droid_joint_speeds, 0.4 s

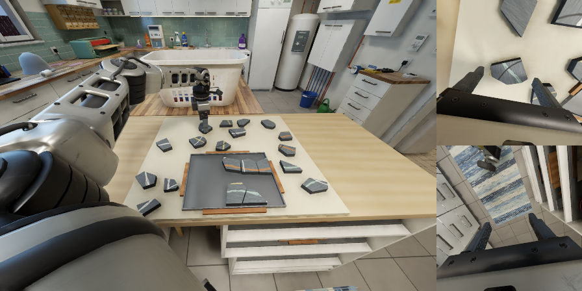R joints 138 90 -129 133 -84 97 -76, 292 -339 113, 0 0 -100, 87 49 0, 80. L joints 99 51 -117 51 -73 79 -41, 532 477 46, 0 0 -100, -61 -79 0, 103. Torso joints 428. Base. Head 38 40. Camera 107 53 410, 60 47 -64, 62 -79 0

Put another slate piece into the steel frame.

[0.00, 0.00, 0.00, 0.00, 0.00, 0.00, 0.00, 0.27, -0.04, 0.00, 0.00, 0.01, -0.01, -0.05, 0.01, 0.11, 0.000, 0.000, 0.000, 0.000, 0.00, 0.00]
